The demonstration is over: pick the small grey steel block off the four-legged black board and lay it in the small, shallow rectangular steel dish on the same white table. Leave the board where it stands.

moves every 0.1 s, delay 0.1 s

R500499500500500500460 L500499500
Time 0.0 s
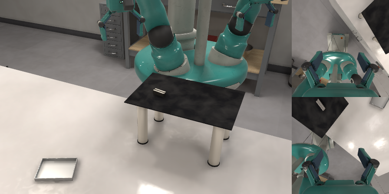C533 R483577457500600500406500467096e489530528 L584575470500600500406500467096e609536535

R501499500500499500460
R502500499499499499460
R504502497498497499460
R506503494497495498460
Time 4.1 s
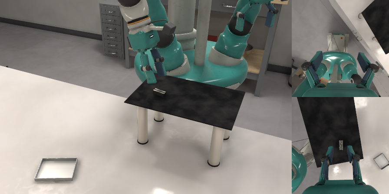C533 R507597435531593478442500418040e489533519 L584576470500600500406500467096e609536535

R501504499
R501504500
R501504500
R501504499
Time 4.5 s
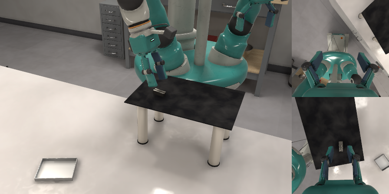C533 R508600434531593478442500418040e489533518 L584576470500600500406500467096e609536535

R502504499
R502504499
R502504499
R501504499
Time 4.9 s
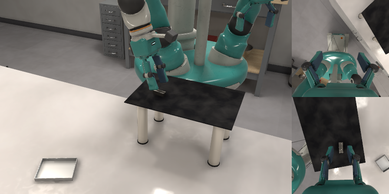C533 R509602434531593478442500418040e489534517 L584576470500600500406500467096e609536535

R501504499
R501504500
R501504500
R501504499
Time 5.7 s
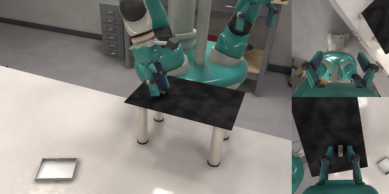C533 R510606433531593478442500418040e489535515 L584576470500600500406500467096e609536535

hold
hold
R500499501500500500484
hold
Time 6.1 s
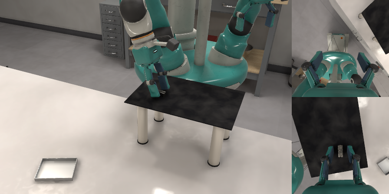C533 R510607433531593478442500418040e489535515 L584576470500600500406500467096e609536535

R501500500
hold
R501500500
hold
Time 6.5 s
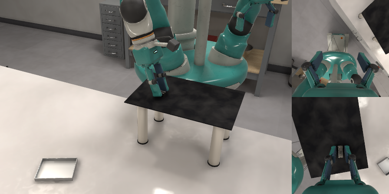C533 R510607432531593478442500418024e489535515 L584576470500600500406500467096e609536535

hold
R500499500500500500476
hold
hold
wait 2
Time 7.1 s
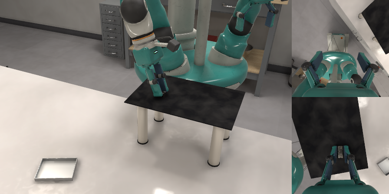C533 R510607432531593478442500418014e489535515 L584576470500600500406500467096e609536535

hold
hold
hold
hold
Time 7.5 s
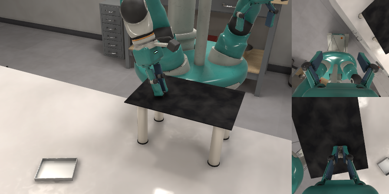C533 R510607432531593478442500418012e489535515 L584576470500600500406500467096e609536535

hold
R500497501
R500496501
R499493500
R499491500
R499489500
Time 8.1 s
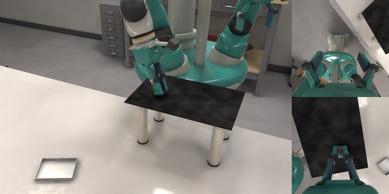C533 R510606432531593478442500418012e489535515 L584576470500600500406500467096e609536535

R498488500500501500500
R496487500500502500500
R495486499500503500500
R494485497500504500500
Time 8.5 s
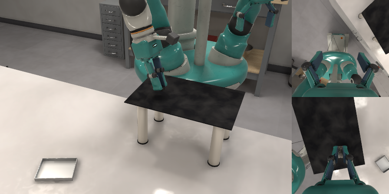C533 R509602432530593478441500419012e489534516 L584576470500600500406500467096e609536535

R493485496500505500500
R490485495500507500500
R487486494500508500500
R484487493500508500500
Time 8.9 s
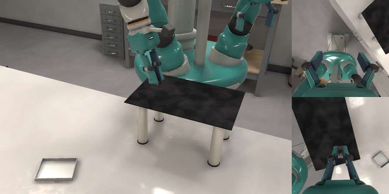C533 R506596430529593476435500424012e489534516 L584576470500600500406500467096e609536535

R481488491500509500500
R479490490499510500500
R477492489499511500500
R474494488500511500500
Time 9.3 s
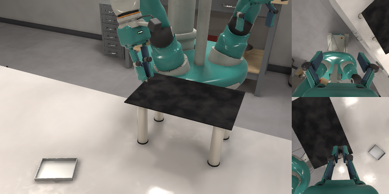C533 R498591427525593472425500433012e489535515 L584576470500600500406500467096e609536535

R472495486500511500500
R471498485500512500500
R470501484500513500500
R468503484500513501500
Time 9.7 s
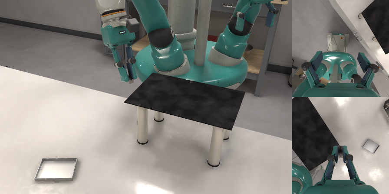C533 R487590421521593468415501447012e487538510 L584576470500600500406500467096e609536535

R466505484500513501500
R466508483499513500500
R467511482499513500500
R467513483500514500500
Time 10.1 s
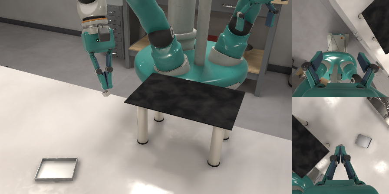C533 R473592413514593465407501464000e484544503 L584576470500600500406500467096e609536535

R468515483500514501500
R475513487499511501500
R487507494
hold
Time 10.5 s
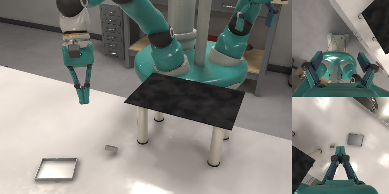C533 R460599406507593463402500482000e481552495 L584576470500600500406500467096e609536535

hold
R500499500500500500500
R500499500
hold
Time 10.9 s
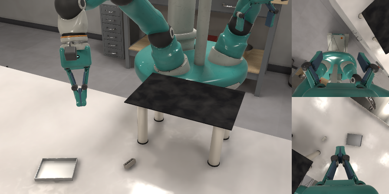C533 R459599406507593463401500483000e481552494 L584576470500600500406500467096e609536535

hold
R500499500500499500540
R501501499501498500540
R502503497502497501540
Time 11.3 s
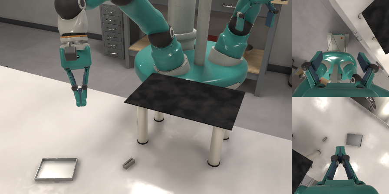C533 R459599406507593463402500483000e481552494 L584576470500600500406500467096e609536535

R504504496502495501540
R505505495502494502540
R507507494503492502530
R510509493504491502500
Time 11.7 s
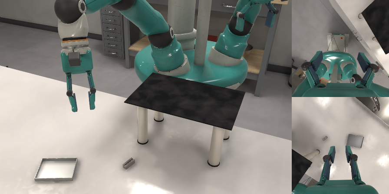C533 R461602404507594466403499476038e481555491 L584576470500600500406500467096e609536535

R511511493504490502500
R513513493504490503500
R515515494505489503500
R517517494505489503500
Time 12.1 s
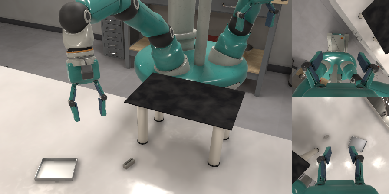C533 R465607401508596473407497462054e483562484 L584576470500600500406500467096e609536535

R517518494505488503500
R517519496505488503500
R517520498505488503500
R517521499505489503500
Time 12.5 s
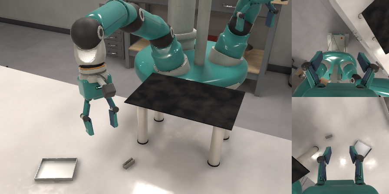C533 R473615398508598482415497447054e487569477 L584576470500600500406500467096e609536535

R517521499504489502500
R516521499504490502500
R515519500504491502500
R514518501504491502500
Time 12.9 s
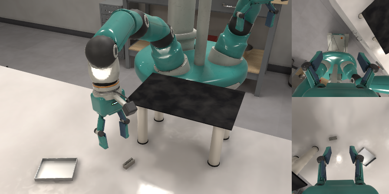C533 R480624398507599490425498433054e491573474 L584576470500600500406500467096e609536535

R512518501503492502500
R509516502502494502500
R507513503502496501500
R505510503501497501500
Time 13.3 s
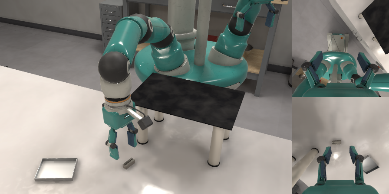C533 R485633398504600495434499425054e494576472 L584576470500600500406500467096e609536535

R503509502
R502506502
R501503502
hold
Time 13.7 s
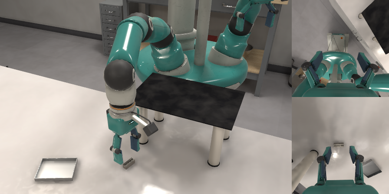C533 R487637399504600496436500423054e494575472 L584576470500600500406500467096e609536535

hold
hold
R500500500500500500496
R501501500
R501503501501500500500
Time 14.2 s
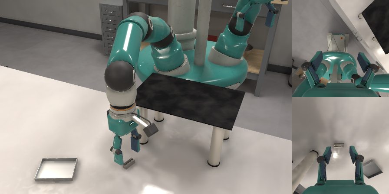C533 R487638399504600496436499424054e494574472 L584576470500600500406500467096e609536535

R501504501
R500505501
R500505501
R500504501
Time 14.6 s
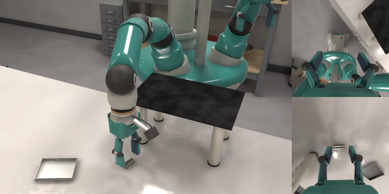C533 R487640399503600497436500424050e494576472 L584576470500600500406500467096e609536535

R500504501501500501500
R500504501
R501504500
R500504501
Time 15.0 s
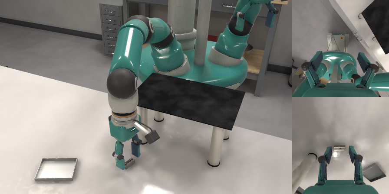C533 R488643399503600498436500424050e494576472 L584576470500600500406500467096e609536535

R500504501
R500504501
R500504501
R500503501
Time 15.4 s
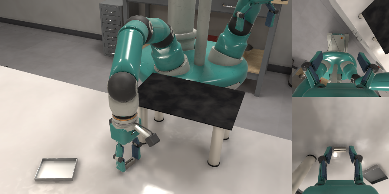C533 R488645399503600498436500424050e494577471 L584576470500600500406500467096e609536535

R500502500
R500501500
R499501500
hold
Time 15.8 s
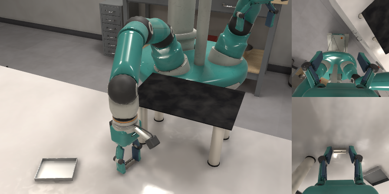C533 R488646399503600498436500424050e494577471 L584576470500600500406500467096e609536535

R500500501
R500500501
R500501501
hold
R500499500
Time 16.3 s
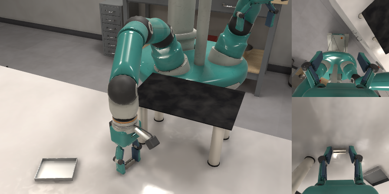C533 R488647399502600498436500424050e494577471 L584576470500600500406500467096e609536535

hold
hold
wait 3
R500498502
R500497504
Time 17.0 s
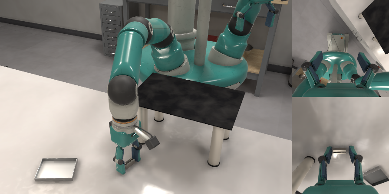C533 R488647399502600498436500424050e494578471 L584576470500600500406500467096e609536535

hold
hold
hold
R500499500500500500479
hold
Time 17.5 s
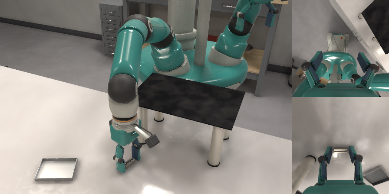C533 R488646400503600498436500424050e493576472 L584576470500600500406500467096e609536535

hold
hold
hold
hold
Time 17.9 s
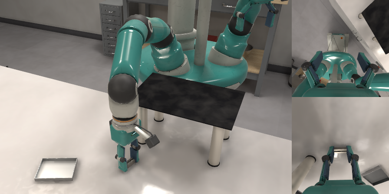C533 R488646400503600498436500424035e493576472 L584576470500600500406500467096e609536535

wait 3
R500497500
R499495500
R499494500
R498493501500501500500
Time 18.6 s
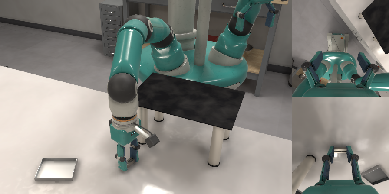C533 R487645400503600498436500424035e494576472 L584576470500600500406500467096e609536535

R497492500
R496490500499502499500
R495490500499504499500
R493489500498506499500
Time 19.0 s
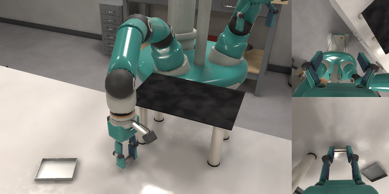C533 R486642400503600497434500425035e493576472 L584576470500600500406500467096e609536535

R491489499498507500500
R489490499498508500500
R487491499498508499500
R484491499497509499500
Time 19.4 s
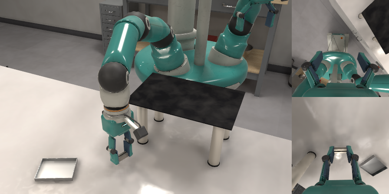C533 R482639399503600494426499433035e492574473 L584576470500600500406500467096e609536535

R481490499497511499500
R480490499497512499500
R478491499497512499500
R477493499496513499500
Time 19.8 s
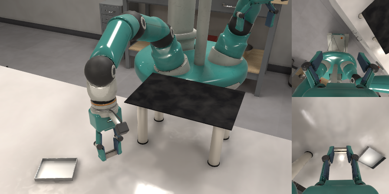C533 R474635398504599490416497446035e488574475 L584576470500600500406500467096e609536535

R476494499496514499500
R475495499496514499500
R475496499496513499500
R475497499496513499500
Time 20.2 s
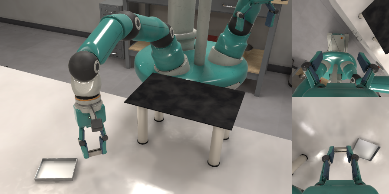C533 R464633398503599483407496464035e484575476 L584576470500600500406500467096e609536535

R475498499496514499500
R476499499496514499500
R477500499496513499500
R479501499497513499500
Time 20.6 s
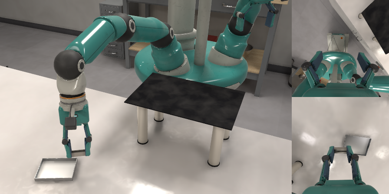C533 R453633397500597477401497484035e480577477 L584576470500600500406500467096e609536535

R481502499497512499500
R483503499497511499500
R484504500497511499500
R486505500497510499500
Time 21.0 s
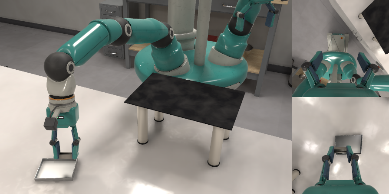C533 R445635397498596473400498501035e477580477 L584576470500600500406500467096e609536535

R488504499497509500500
R490504500498508500500
R492503500498507499500
R494503500498505499500
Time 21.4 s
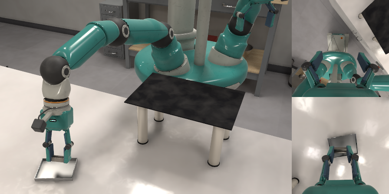C533 R441638396495595471401499514035e475581478 L584576470500600500406500467096e609536535

R495503499499503500500
R496503500499502500500
R497503500
hold
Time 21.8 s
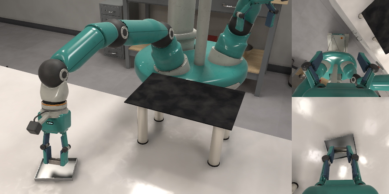C533 R439640396494595469402500519035e474582478 L584576470500600500406500467096e609536535

R499500500
hold
hold
hold
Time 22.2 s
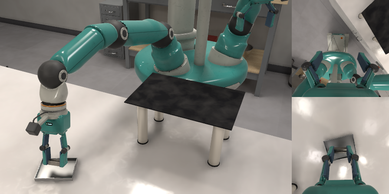C533 R438640396494595469402500519035e474582478 L584576470500600500406500467096e609536535

hold
R499500501
R499503500
R499504500
R499504500
R500503500
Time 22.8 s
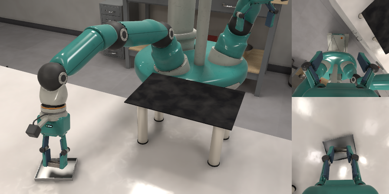C533 R438642396494595469402500519035e474583478 L584576470500600500406500467096e609536535

R500503500
R500503500
R500502501
R500501501
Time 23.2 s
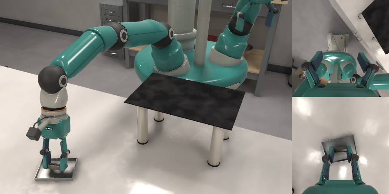C533 R438644395494595469402500519035e473584478 L584576470500600500406500467096e609536535

R499500501
R499501500
hold
R500500500
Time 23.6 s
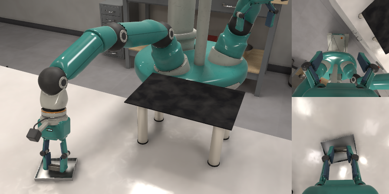C533 R438645396494595469402500519035e473584478 L584576470500600500406500467096e609536535

R500500501
R500500501
hold
R500500500
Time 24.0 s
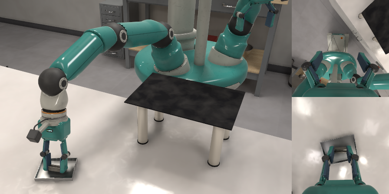C533 R438645396494595469402500519035e473584478 L584576470500600500406500467096e609536535

hold
R500499500
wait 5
R500499501500500500514
R500499501500500500513
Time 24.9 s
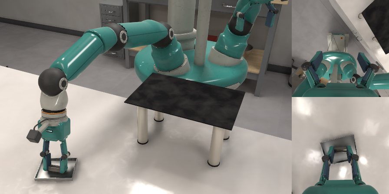C533 R438645395494595469402500519035e473585478 L584576470500600500406500467096e609536535

hold
hold
hold
R500498500
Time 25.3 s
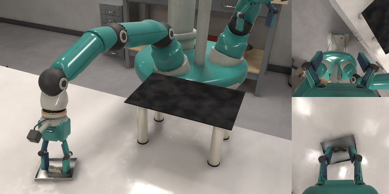C533 R438646396494595469402500519048e473585478 L584576470500600500406500467096e609536535

hold
hold
hold
R500497502
R500494503
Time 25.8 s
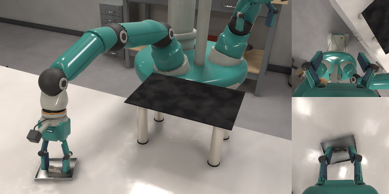C533 R438645395494595469402500519048e473585478 L584576470500600500406500467096e609536535

R501490504
R502486505
R503483507
R502479508
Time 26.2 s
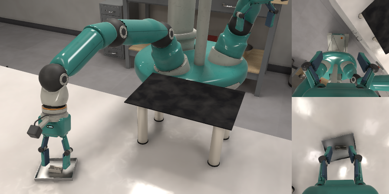C533 R438642397494595469402500519048e473580479 L584576470500600500406500467096e609536535

R502477509
R502476509
R503476509
R504477509
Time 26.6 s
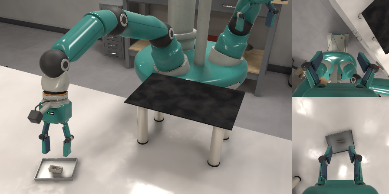C533 R439633400494595469402500519048e474572483 L584576470500600500406500467096e609536535

R503478510
R503479509
R502481508
R502484506
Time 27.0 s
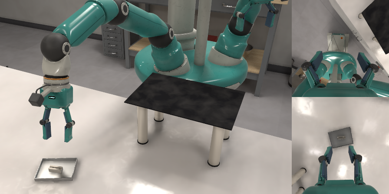C533 R441624404494595469402500519048e475565487 L584576470500600500406500467096e609536535

R502489505
R501493503
hold
R500498500
